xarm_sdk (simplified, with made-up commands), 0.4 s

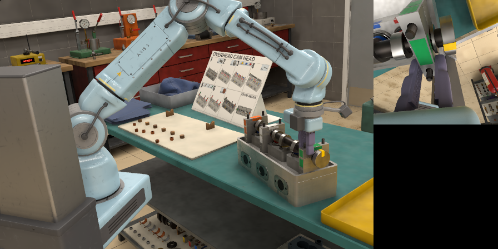R 230 -535 150, 0 -1 -100, -74 -67 0, 18. Base. Camera -688 -627 535, 87 39 -32, 38 -92 -9
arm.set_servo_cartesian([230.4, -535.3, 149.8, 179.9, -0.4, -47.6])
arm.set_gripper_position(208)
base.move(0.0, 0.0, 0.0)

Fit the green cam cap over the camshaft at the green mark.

arm.set_servo_cartesian([230.6, -535.5, 149.9, 179.9, -0.5, -47.6])
arm.set_gripper_position(385)
base.move(-0.1, -0.1, 0.0)
